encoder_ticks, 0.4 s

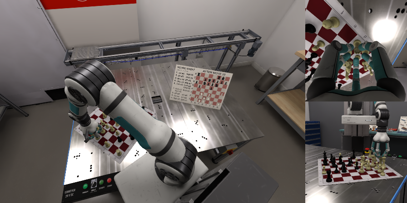R joints -26 45 103 0 32 14, 535 233 76, 0 0 -100, 98 22 0, 32, tips 0 -24 146, 23 -7 146, 14 20 146, -14 20 147, -22 -7 147. Torso joints 762. Base. Camera 5 145 902, 50 -36 -78, -58 -81 0
1751,2562,3215,2046,2413,2202,32,0,-24,146,23,-7,146,14,20,146,-14,20,147,-22,-7,147,762,0,0,2048

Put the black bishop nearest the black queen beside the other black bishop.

1795,2432,3395,2046,2364,2158,23,0,-19,145,17,-6,143,10,14,144,-9,14,144,-15,-4,144,762,0,0,2048
